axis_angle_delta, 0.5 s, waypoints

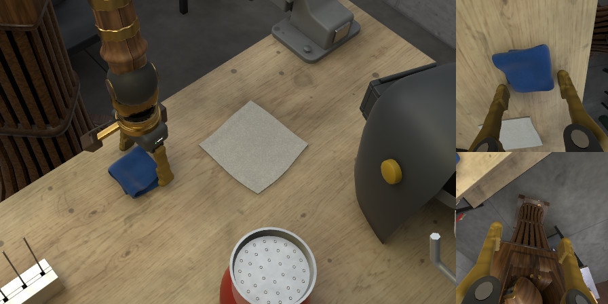R 294 50 1160, 0 0 -100, 0 -100 0, 100. L 378 405 928, 0 0 -100, -64 -76 0, 88. Camera 869 545 1711, -55 0 -83, -6 100 4

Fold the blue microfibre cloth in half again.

right position: 0.0 0.0 0.0; rotation: 0.69 -0.72 -0.01 0.1
left position: -0.5 -3.1 3.2; rotation: 0.55 -0.54 -0.64 13.3; gripper: 5.0
